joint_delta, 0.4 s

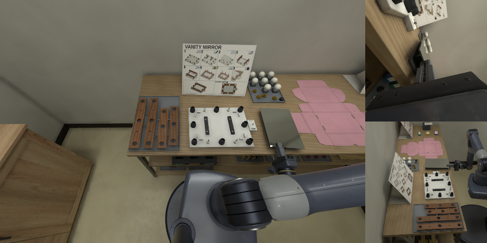R joints 71 77 106 103 91 -93, 380 -262 835, 100 10 0, 0 0 100, 3. Torso joints 504. Base. Camera 8 165 1515, 52 11 -85, 20 -98 0

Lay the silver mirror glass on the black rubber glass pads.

R505426539479490530497 B500500500
